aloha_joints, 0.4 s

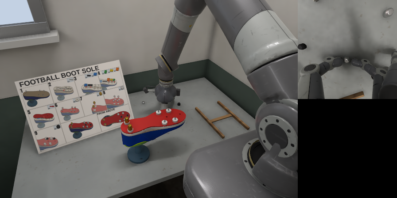R joints 1 52 1 101 -10 31 24, 605 -2 10, 0 0 -100, 86 -51 0, 22, tips 0 -24 158, 30 124 157, 0 21 160, -30 124 157. Torso joints 806. Base. Camera -78 331 656, 76 -28 -59, -36 -93 -2
[0.023, 0.909, 0.023, 1.759, -0.175, 0.545, 0.415, 0.14, 0.000, -0.024, 0.158, 0.030, 0.124, 0.157, 0.000, 0.021, 0.160, -0.030, 0.124, 0.157, 0.806, 0.000, 0.000, 0.000]

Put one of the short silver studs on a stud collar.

[0.022, 0.909, 0.023, 1.760, -0.175, 0.545, 0.415, 0.05, 0.000, -0.018, 0.158, 0.030, 0.124, 0.157, 0.000, 0.013, 0.160, -0.030, 0.124, 0.157, 0.806, 0.000, 0.000, 0.000]
